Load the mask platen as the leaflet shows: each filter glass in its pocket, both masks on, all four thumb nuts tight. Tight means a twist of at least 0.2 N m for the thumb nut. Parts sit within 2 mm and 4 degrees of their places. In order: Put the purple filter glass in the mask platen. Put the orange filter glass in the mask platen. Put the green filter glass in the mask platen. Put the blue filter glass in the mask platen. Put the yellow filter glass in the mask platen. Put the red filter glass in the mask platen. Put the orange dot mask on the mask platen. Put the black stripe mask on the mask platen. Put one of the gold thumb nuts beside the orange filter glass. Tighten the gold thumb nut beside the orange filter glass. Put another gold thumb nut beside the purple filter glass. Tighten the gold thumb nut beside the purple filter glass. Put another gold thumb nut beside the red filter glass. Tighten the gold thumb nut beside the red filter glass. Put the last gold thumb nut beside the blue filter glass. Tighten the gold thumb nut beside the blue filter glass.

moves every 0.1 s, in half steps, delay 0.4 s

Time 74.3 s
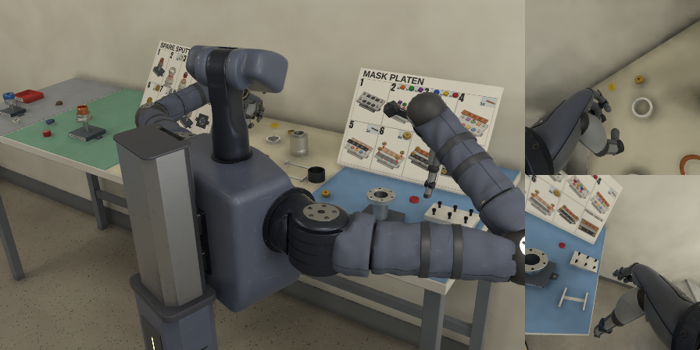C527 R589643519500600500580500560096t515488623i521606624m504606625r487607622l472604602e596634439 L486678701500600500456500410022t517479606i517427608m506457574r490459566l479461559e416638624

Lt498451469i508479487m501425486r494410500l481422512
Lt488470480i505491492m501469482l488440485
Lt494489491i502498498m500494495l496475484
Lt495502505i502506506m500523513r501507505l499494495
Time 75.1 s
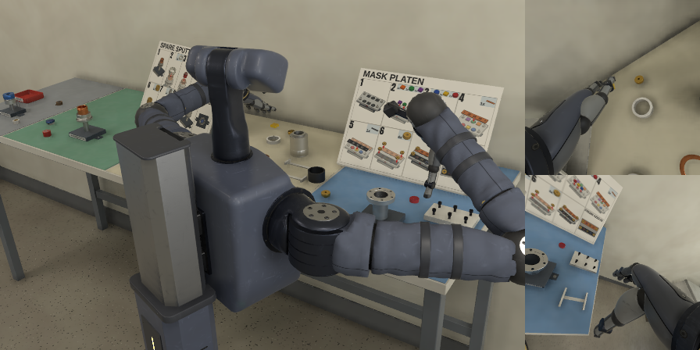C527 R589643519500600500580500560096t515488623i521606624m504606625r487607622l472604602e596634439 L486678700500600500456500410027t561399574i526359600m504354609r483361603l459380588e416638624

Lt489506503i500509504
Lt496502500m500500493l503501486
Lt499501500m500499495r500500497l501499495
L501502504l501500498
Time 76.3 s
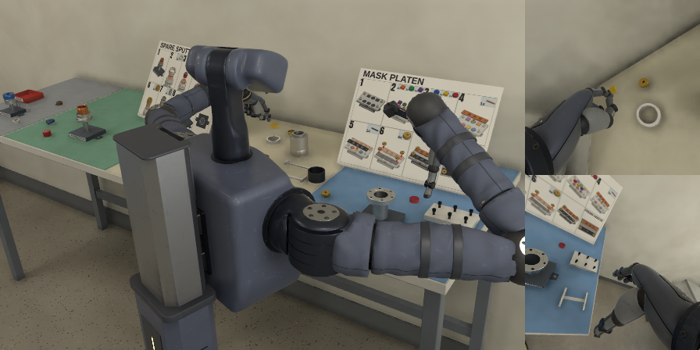C527 R589643519500600500580500560096t515488623i521606624m504606625r487607622l472604602e596634439 L488681708500600499456500410000t533422594i529390621m505460564r490462559l478463554e423640626

hold
hold
hold
hold
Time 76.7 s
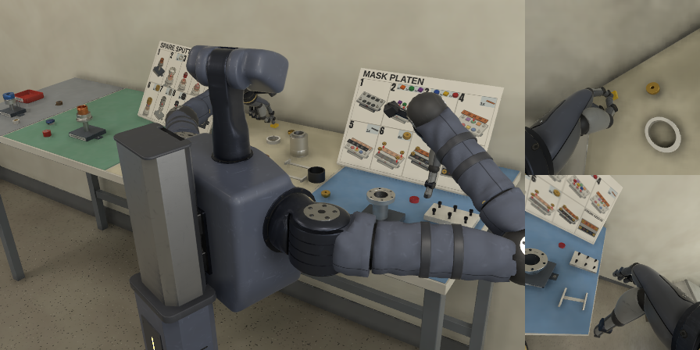C527 R589643519500600500580500560096t515488623i521606624m504606625r487607622l472604602e596634439 L492687717500600499456499410000t533422594i529390621m505460564r490462559l478463554e436644629

L500502500
L500504500
L500504500
L502506501
hold
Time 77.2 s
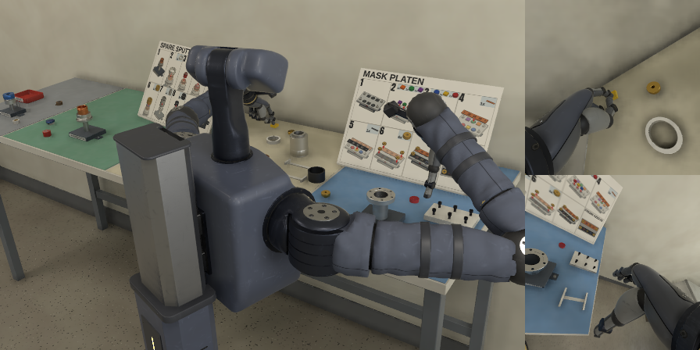C527 R589643519500600500580500560096t515488623i521606624m504606625r487607622l472604602e596634439 L492688717500600500456500410000t533422594i529390621m505460564r490462559l478463554e436644629

L500506500
L497506495i500501501
L494506486
L490508476
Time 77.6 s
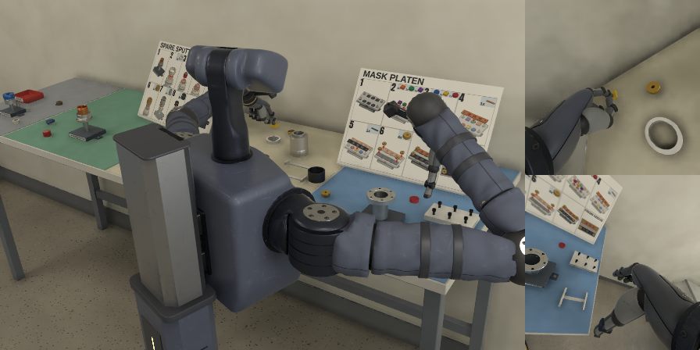C527 R589643519500600500580500560096t515488623i521606624m504606625r487607622l472604602e596634439 L492688717500600500456501410000t533422594i529390621m505460564r490462559l478463554e436644629

L488508468i499504502
L485508463
L483508462
L483510462i500505502
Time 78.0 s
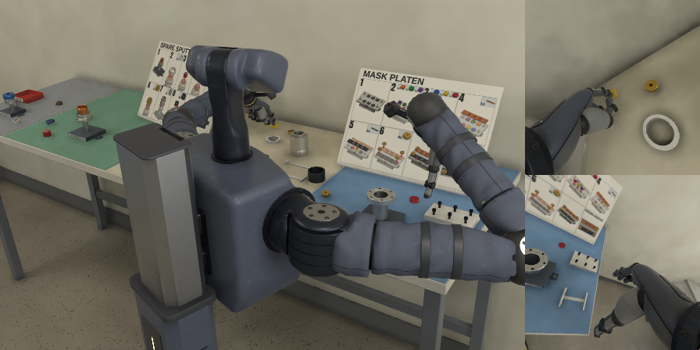C527 R589643519500600500580500560096t515488623i521606624m504606625r487607622l472604602e596634439 L491689715501600501456501410000t533422594i529387620m505460564r490462559l478463554e434644629

L485512463i500506502
L486512467i500507503
L489512472i500509503
L491512479i499510504
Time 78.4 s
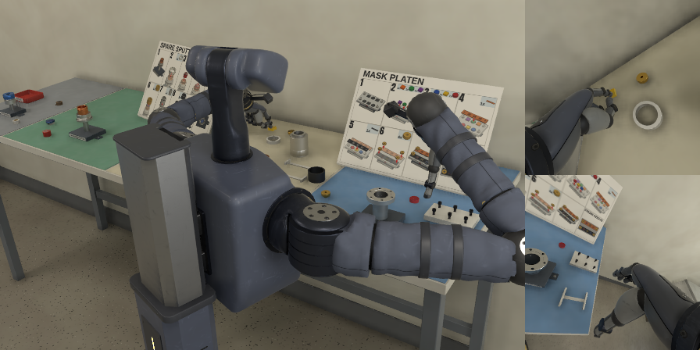C527 R589643519500600500580500560096t515488623i521606624m504606625r487607622l472604602e596634439 L488689708501600502456502410000t533422594i529385620m505460564r490462559l478463554e424643627

Li499511504
Li499512504
L499512498i499513504
Li499514504
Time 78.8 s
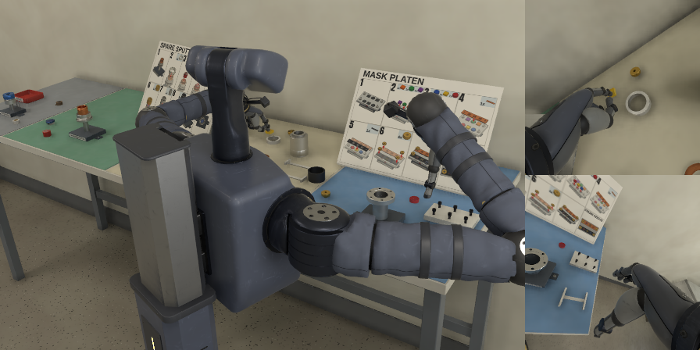C527 R589643519500600500580500560096t515488623i521606624m504606625r487607622l472604602e596634439 L486689702502600502456502410000t533422594i529385619m505460564r490462559l478463554e416641624

L499510498i499513504
L502504501492500506500
L508494508490504508500i498512504
L518488524492510506500
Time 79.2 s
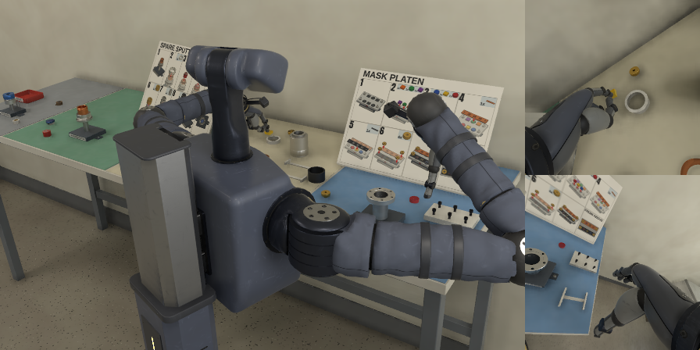C527 R589643519500600500580500560096t515488623i521606624m504606625r487607622l472604602e596634439 L486689701502600502456503410000t533422594i529388620m505460564r490462559l478463554e415641623

L529482537497516503500i499505502
L537478547498522501500i500503501
L537476545498522501500i501492498
L530482535500516500500i501491497
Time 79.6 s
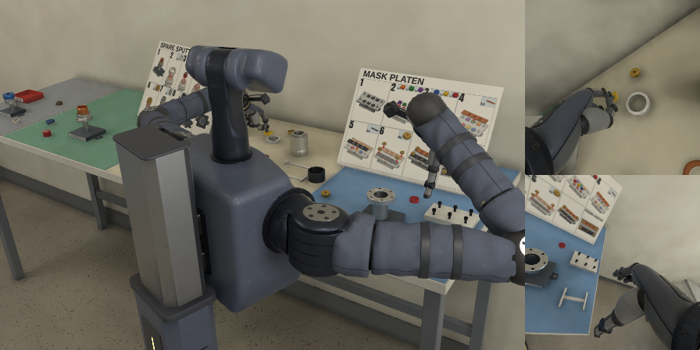C527 R589643519500600500580500560096t515488623i521606624m504606625r487607622l472604602e596634439 L486687702500600499454499411000t533422594i528398624m505460564r490462559l478463554e417641624

L517488521502508501500i501491497
L506494510502504501500i501495498
L501498502
hold
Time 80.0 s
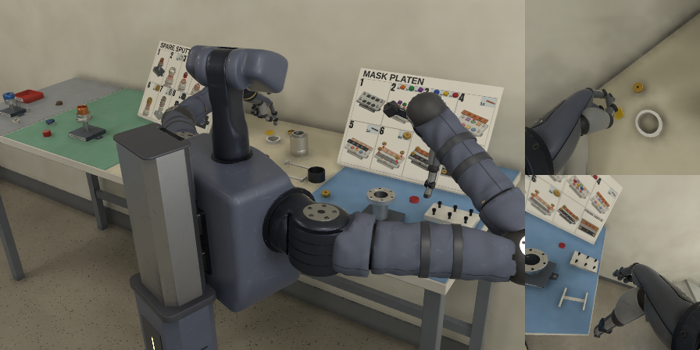C527 R589643519500600500580500560096t515488623i521606624m504606625r487607622l472604602e596634439 L494683712499600497441496419000t533422594i528397624m505460564r490462559l478463554e433643629

hold
Lt500501501
Lt499510511i497500501
Lt495536528i492502502m501499503r500500502l500500501
Lt491560530i491505503m501499506
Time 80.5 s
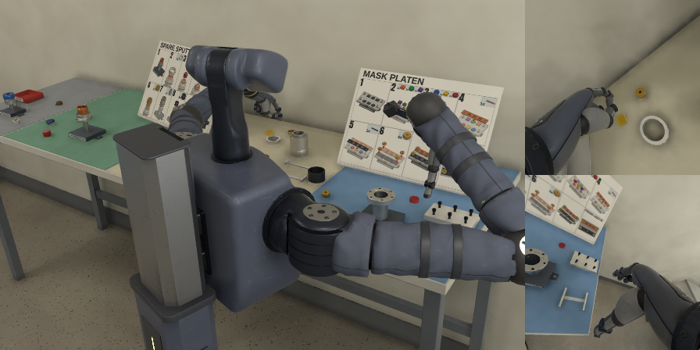C527 R589643519500600500580500560096t515488623i521606624m504606625r487607622l472604602e596634439 L496682714498600498439497421000t533422594i529390621m505460564r490462559l478463554e439643630

Lt487571518i490505502m501498508r500499504l500499504
Lt487555503m500498507r500499504l501499503
Lt491532496i496501500m500498504r500498504l501499504
Lt495515496r500498503
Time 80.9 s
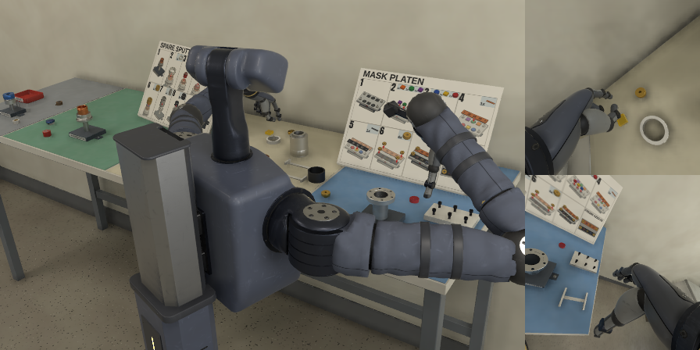C527 R589643519500600500580500560096t515488623i521606624m504606625r487607622l472604602e596634439 L496682714498600498439497421003t531443615i523391623m506459566r490462560l478463555e439643630

Lr500499501l500499501
Lt499492501i500505502r500499501
L500496500t500485501i500511502
L500496500502498499500t500485498i500511501
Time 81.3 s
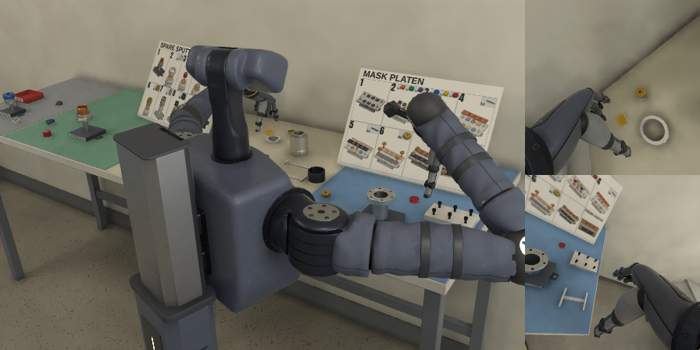C527 R589643519500600500580500560096t515488623i521606624m504606625r487607622l472604602e596634439 L495682714498600498439497421067t516508624i515395624m506457574r490461564l479462559e439643630

Lt500490493i500512496
L500498500t500489486i500510491
L502498499t501490485i501513483
Lt501488489i501511486
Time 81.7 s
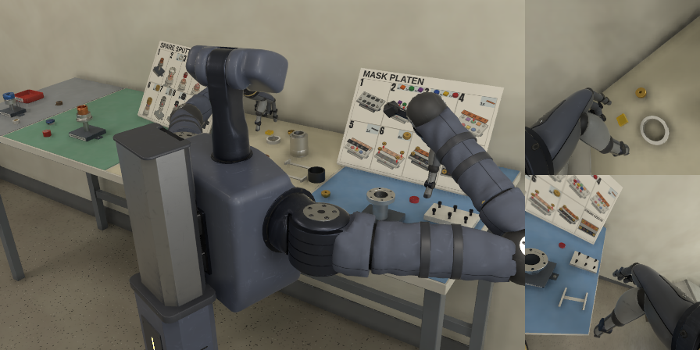C527 R589643519500600500580500560096t515488623i521606624m504606625r487607622l472604602e596634439 L496681714498600498439497421055t515500625i515404626m506457574r490460566l479461560e439643630

Lt500495495i501510492
L500504500i500503498
L505520504t500500499
L511536507500498500500t500496499i500502499m500500499r500500499l500500499
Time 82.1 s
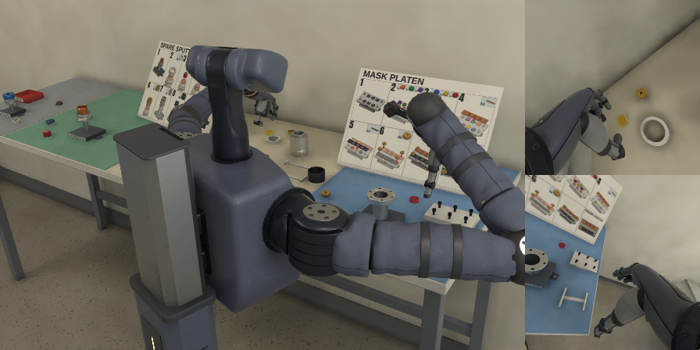C527 R589643519500600500580500560096t515488623i521606624m504606625r487607622l472604602e596634439 L496681714499600499440498420032t516485610i516421612m506457574r490459566l479461560e438643630

L507546504500496500500t500497500i500502500m500500501r499500500l501500500
L504548501t500499500i500502500m500500499
L500536500t501498500i501504499m500500498r500500498l500500498
L500522500t500501500i500501500m500499500r500500501l500501500
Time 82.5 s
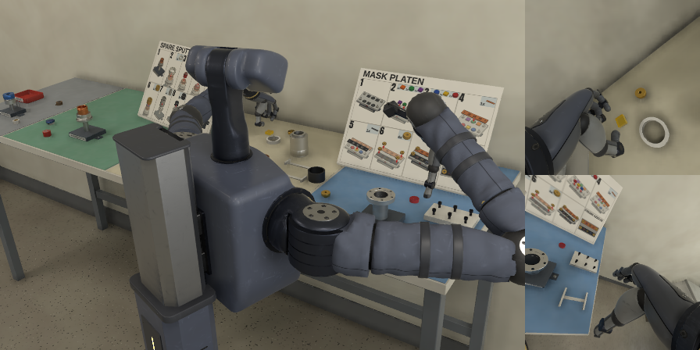C527 R589643519500600500580500560096t515488623i521606624m504606625r487607622l472604602e596634439 L497684714499600499440498420025t516481606i516426608m506457574r490459566l479461560e439643630

L500510500t500498499i500503499m500500499r500500499l500500499
Lt500501500i499498501m500500502r500500501l500500501
Li499497501r500500501
Lt501496501i500503502m500500501
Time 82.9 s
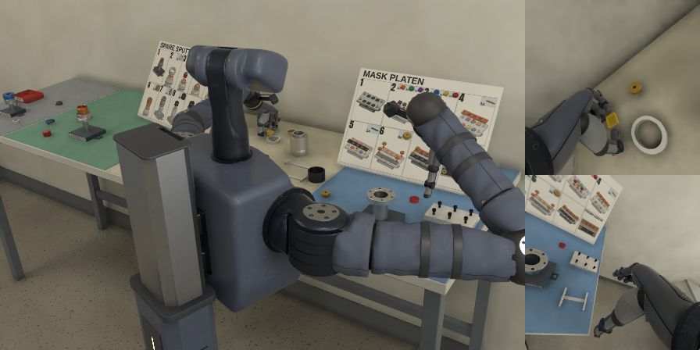C527 R589643519500600500580500560096t515488623i521606624m504606625r487607622l472604602e596634439 L497692715499600499441498419021t516479606i517429607m506457573r490460565l479461559e441647629

Li500504501
hold
Lt501497500i501505501
L498504499t500498500i500504501
Lt500498500i500504501
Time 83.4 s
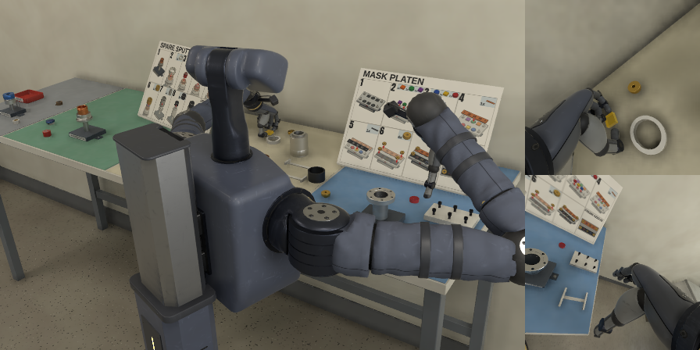C527 R589643519500600500580500560096t515488623i521606624m504606625r487607622l472604602e596634439 L497693715499600499441499419018t517476607i517431607m506456574r490460566l478461559e441647629

Lt500497499i500505500
Lt500499500i500501500
Lt500499499i500502499r500500499
Lt501496498i501504498m500500497r500500497l501500498
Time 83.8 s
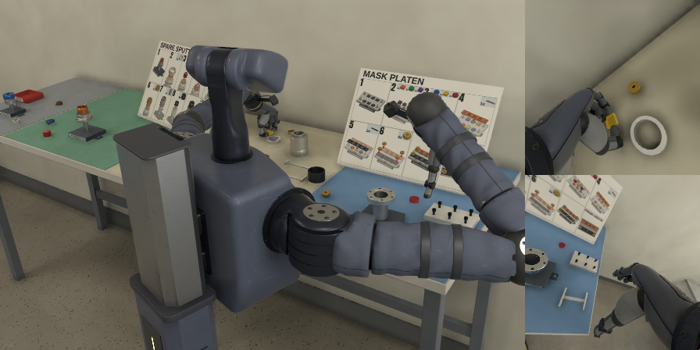C527 R589643519500600500580500560096t515488623i521606624m504606625r487607622l472604602e596634439 L497693715499600499441499419011t517472607i518436608m506456574r490460566l478461559e441647629

Lt501495498i501505498
L498502499m500500497r500500497l501499497
L500492500t500495498i501507498m500500497r500500497
L497482497m500500497r500500497l501500498
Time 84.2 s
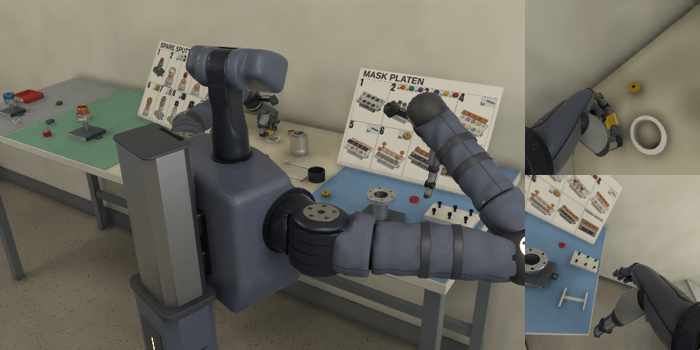C527 R589643519500600500580500560096t515488623i521606624m504606625r487607622l472604602e596634439 L497693715499600499441499419010t517472606i518437607m506456574r490460566l478461559e440647629

L489474480m500500497r500500497l500500498
L476472460m500500497l500500498
L460474441m500500497r500499497l500500498
L452476427
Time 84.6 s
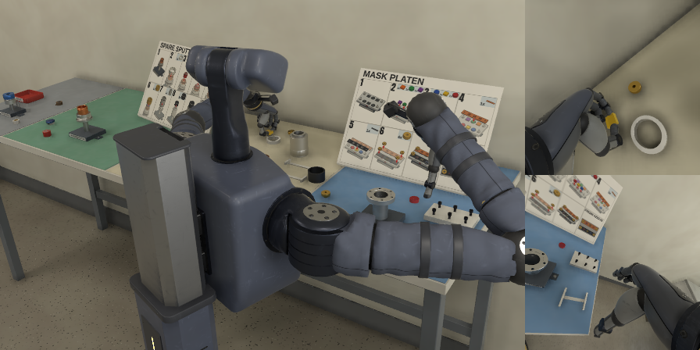C527 R589643519500600500580500560096t515488623i521606624m504606625r487607622l472604602e596634439 L497692715499600499441498419009t518470606i518437608m506456570r490460562l479460556e440647629

L448478417m500500497r500499498l500499498
L447480413
L445480412
L443478412m500499499r500499499l500499499
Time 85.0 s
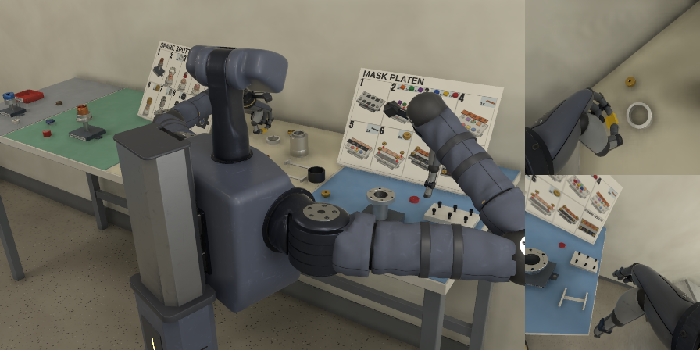C527 R589643519500600500580500560096t515488623i521606624m504606625r487607622l472604602e596634439 L491687705499600499441499419009t518470607i518438608m506456566r490459559l479460553e427645627

L443478412e423442442
L445478412
L445478412i501507496r499499499
L445480412
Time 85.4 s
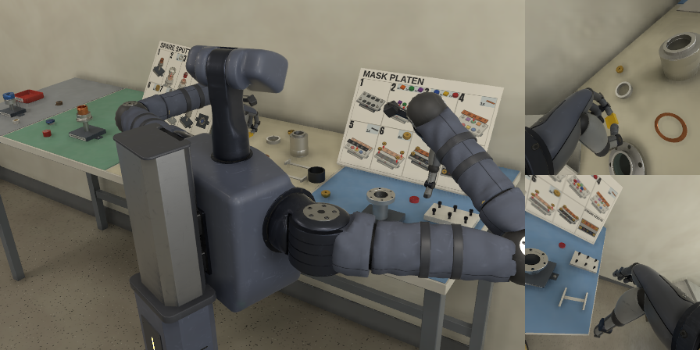C527 R589643519500600500580500560096t515488623i521606624m504606625r487607622l472604602e596634439 L479682686499600500441499419009t518470607i518438608m506456563r490459557l478459552e405635618

L445480412
L445480412e449462414
L447484413
L448494417
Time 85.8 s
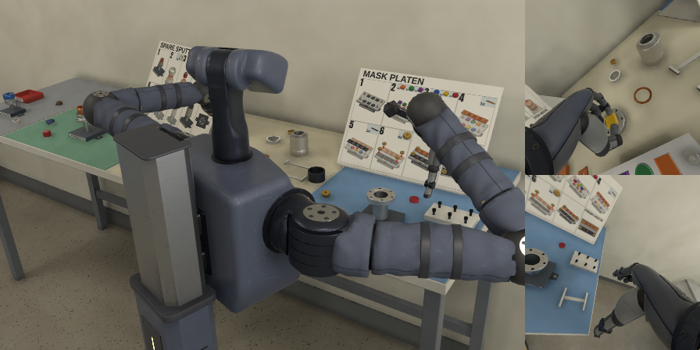C527 R589643519500600500580500560096t515488623i521606624m504606625r487607622l472604602e596634439 L467678667499600500441499419009t518470607i518438608m506455563r490458556l478458551e389622604

L455508430
L467520447
L481524470
L491524489
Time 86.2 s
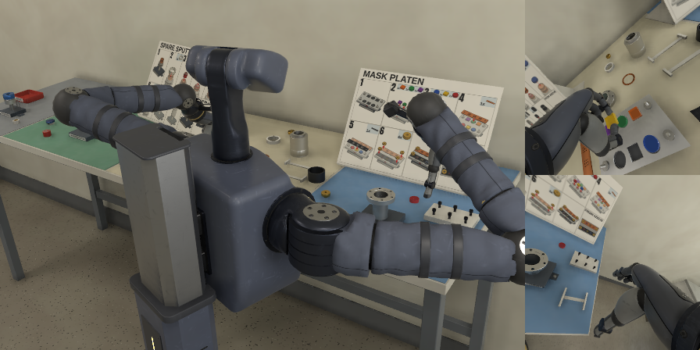C527 R589643519500600500580500560096t515488623i521606624m504606625r487607622l472604602e596634439 L456674650499600500441499419009t518470607i518438608m506455563r490457556l478458551e378612585

L497514497
L500504500
hold
hold
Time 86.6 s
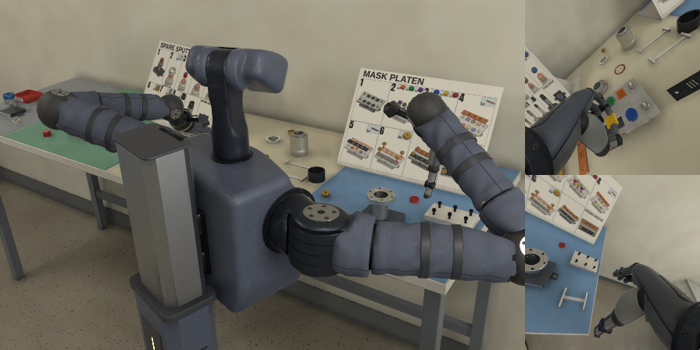C527 R589643519500600500580500560096t515488623i521606624m504606625r487607622l472604602e596634439 L449678638499600499441499419009t518470607i518438608m506455563r490457556l478458551e373609571

L502508501500502500500
L502516501500506500500
L501516502t498495498
L500510500
L500504500
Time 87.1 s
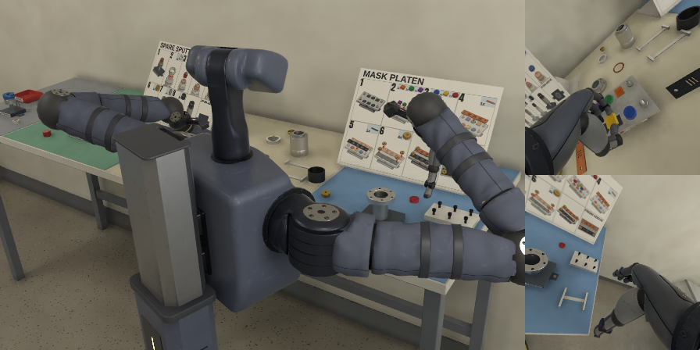C527 R589643519500600500580500560096t515488623i521606624m504606625r487607622l472604602e596634439 L449679637499600499441498419009t518470607i518438608m506455563r490457556l478458551e373609572

hold
hold
L502500499501496498500
L505500497501492498500
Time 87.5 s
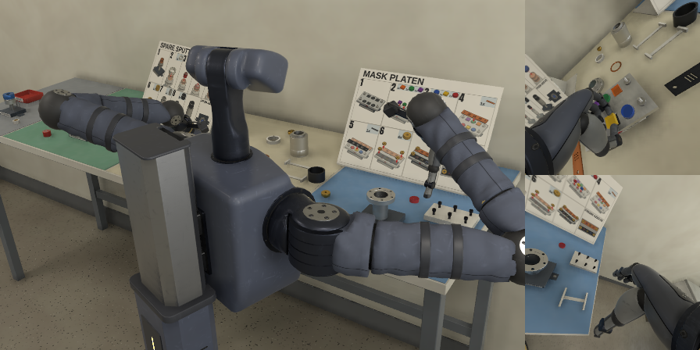C527 R589643519500600500580500560096t515488623i521606624m504606625r487607622l472604602e596634439 L449682638499600499439498421009t517470607i518437608m506455563r490457556l478458551e374609573

hold
hold
hold
Lt500498499i501504498
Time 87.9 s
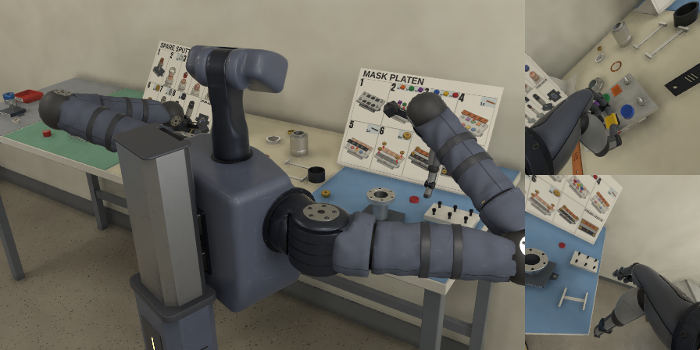C527 R589643519500600500580500560096t515488623i521606624m504606625r487607622l472604602e596634439 L449683638500600499440499420009t517470607i518437608m506455563r490457556l478458551e374609573

Lt501500500i500501500
Lt500502500i500499500
Lt499503500i499497500
Lt499504500i500496499
Lt499505500i499494500m500501503r500501502l500501501
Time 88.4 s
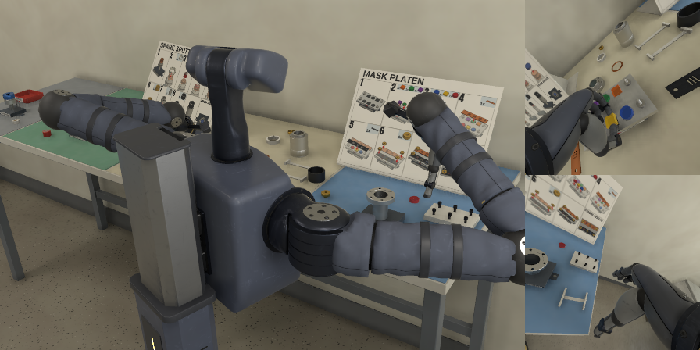C527 R589643519500600500580500560096t515488623i521606624m504606625r487607622l472604602e596634439 L449683638500600499442499419009t517470607i518437608m506455563r490457556l478458551e374610573

Lt500503500m500501506r501503503l500500503
Li500498500m500500506r500502506l500501503
Lm500500506r500501504l501502506
Lt501500500m500500506r500500503
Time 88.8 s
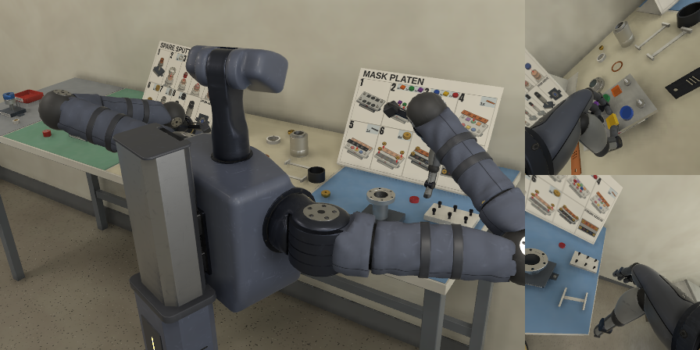C527 R589643519500600500580500560096t515488623i521606624m504606625r487607622l472604602e596634439 L449683638500600499442499419014t516473607i517434608m506455563r490457556l478458551e374610573

Lr500500502l500500503
Lr500500502l500500502
Lr500500502
L499500502r500500502
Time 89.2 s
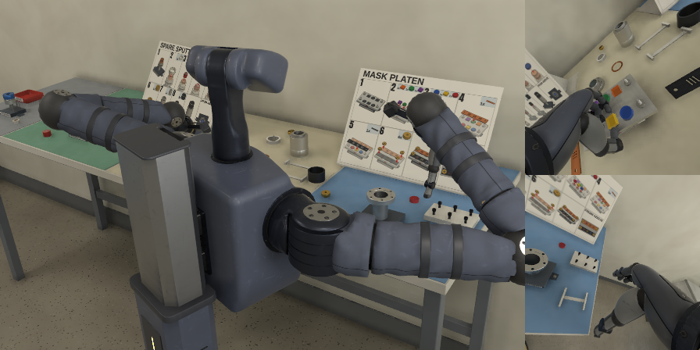C527 R589643519500600500580500560096t515488623i521606624m504606625r487607622l472604602e596634439 L449683638500600499442499419018t516476607i517430608m506456570r490460561l478460555e374610573

L495500503r500500502l501500501
Lt500495500i500505500
L496500501
Li500505500
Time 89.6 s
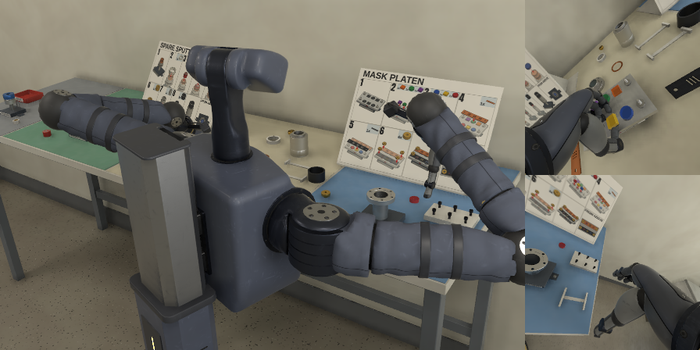C527 R589643519500600500580500560096t515488623i521606624m504606625r487607622l472604602e596634439 L449683638500600499442499419018t517476607i517430608m506456574r490460564l478461559e374610573

Lt501498499i501505500
Li501505500
Lt500501500i500501500
Lt500500499i500502498l500500499
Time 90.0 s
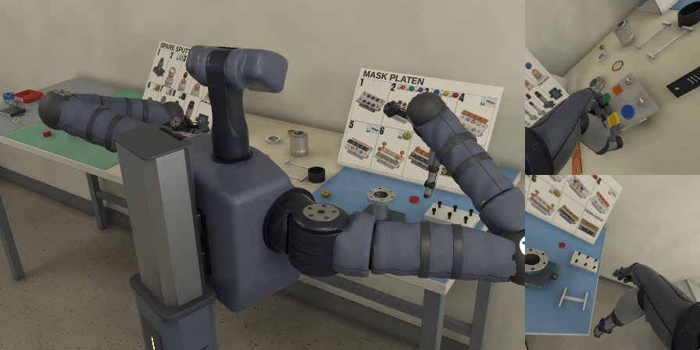C527 R589643519500600500580500560096t515488623i521606624m504606625r487607622l472604602e596634439 L449683638500600499442499419012t517472607i517434608m506456574r490460566l479461560e374609573

Lt500497498i501504497m500500497r500500498l500500497
Lt500495498i501505497r500500497
Lm500500497r500500497l501500497
Lt500495499i501507498m500500497r500500497l501499498
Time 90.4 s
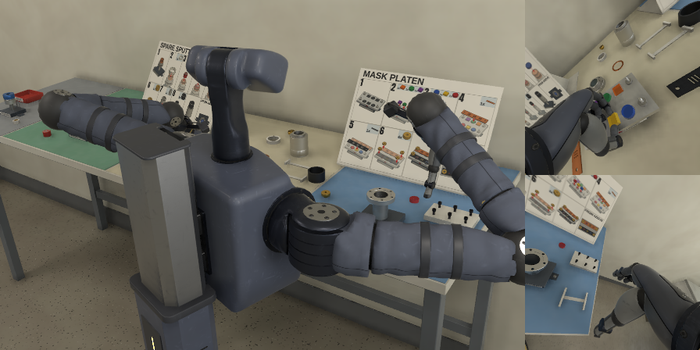C527 R589643519500600500580500560096t515488623i521606624m504606625r487607622l472604602e596634439 L449683638500600499442499419011t518472607i518437608m506456574r490460566l479461560e374609573

L498500499t500495498m500500497r500500497l501499498
L496500501m500500497r500500497l500500498
L494502500m500500497r500500497l500500498
hold
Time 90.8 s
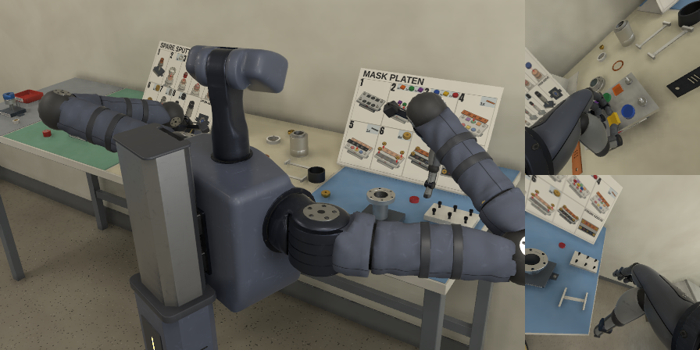C527 R589643519500600500580500560096t515488623i521606624m504606625r487607622l472604602e596634439 L449683638500600499442499419009t518470606i518437607m506456571r490460563l479461556e374609573

Lt500496498m500500497r500499498l500499498
Lt500498499i500504498m500500499r500500499l500500499
Lt500501500i500501500m500500501r500500501l500500501
Lt500502500i500499500m500500502
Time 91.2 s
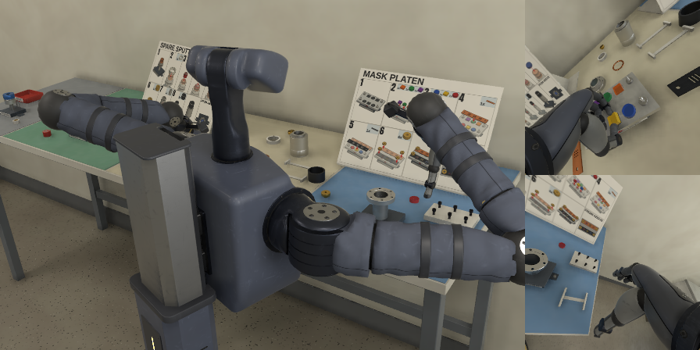C527 R589643519500600500580500560096t515488623i521606624m504606625r487607622l472604602e596634439 L448683638500600499442499419008t518470606i518437608m506456567r490460559l479460554e373609572

Lt500503500i500497500
Lt500504500i500496500
Lt499504500i499494500m500500502r500500502l500500501
Li499494500m500500505l501502503
Lm500500506r500500502l500501504
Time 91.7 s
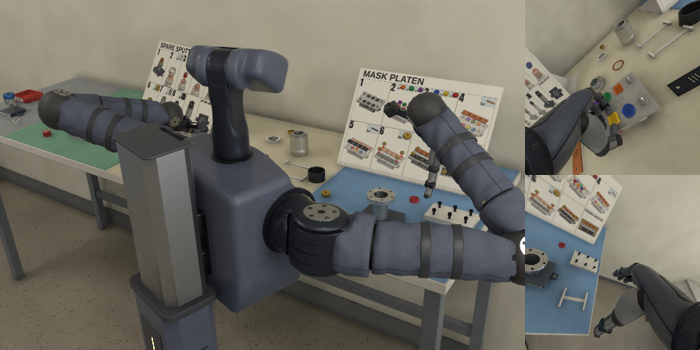C527 R589643519500600500580500560096t515488623i521606624m504606625r487607622l472604602e596634439 L448683638500600499442499419010t518471606i518436608m506456566r490460559l478460554e374609572

Li499497500r500500502l500501504
Lm500500503r500500502l500500502
Lr500500502l501500502
Lr500500502
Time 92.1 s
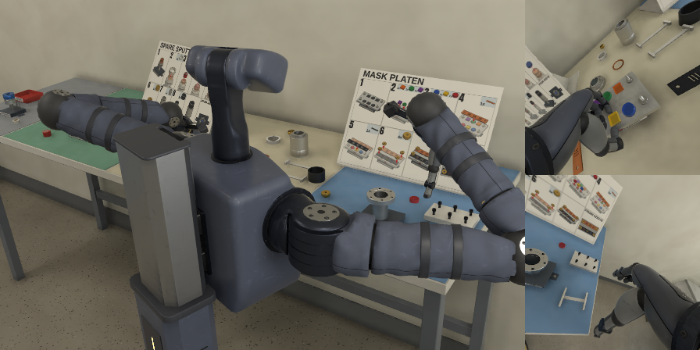C527 R589643519500600500580500560096t515488623i521606624m504606625r487607622l472604602e596634439 L448683638500600499442499419017t517475606i517431608m506456569r490460561l479460555e373609572

Li500501500r500500502l500500501
L500492500
L502478501r500500501e498502493
L504456499502502501500i500501500e497500489
L509432496502504501500i500501500e498494485
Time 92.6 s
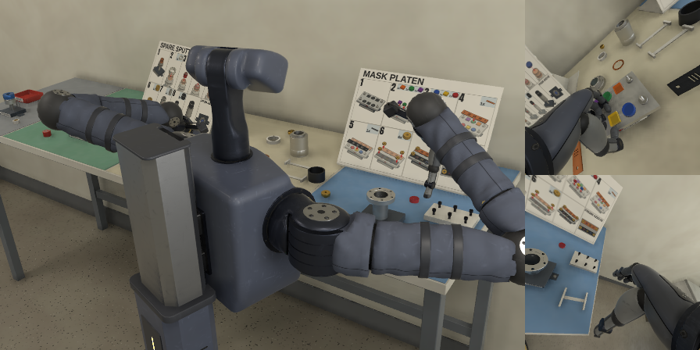C527 R589643519500600500580500560096t515488623i521606624m504606625r487607622l472604602e596634439 L448683638500600499442499419018t517476606i517428608m506456574r490460564l479461559e373609572

L521420491500504500500t500504500i500497500
L539418486498506499500
L560428479498508499500
L578448473500506500500
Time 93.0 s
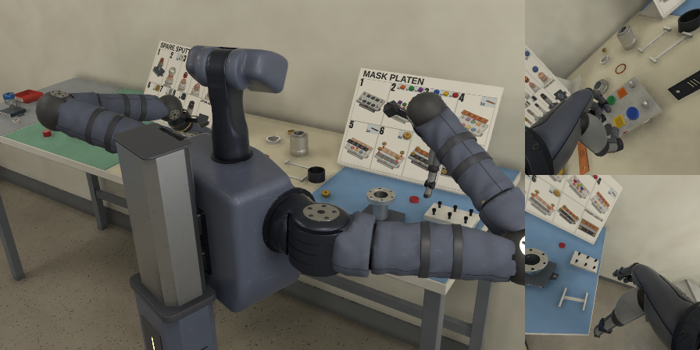C527 R589643519500600500580500560096t515488623i521606624m504606625r487607622l472604602e596634439 L448676638500600500441500419018t517476606i517430608m506456574r490460566l479461560e373609570

L589468468500506500500
L592484465500508500500
L594490466500508500500
L594494466498508499500e555532604
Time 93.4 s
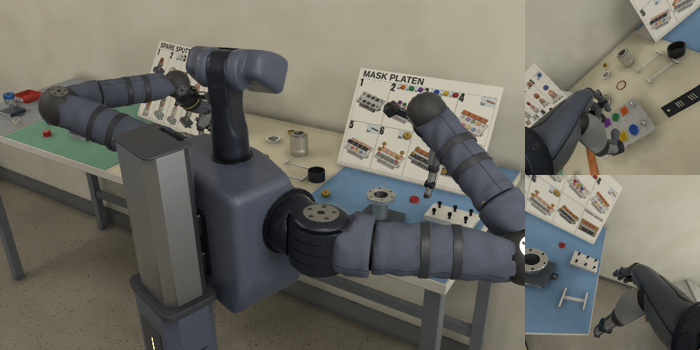C527 R589643519500600500580500560096t515488623i521606624m504606625r487607622l472604602e596634439 L459659634500600500438499422023t517479606i517427608m506456574r490460566l479461560e374607572

L580496472499506498500
L555498482501504498500
L537498485500504500500
L531496486500504500500
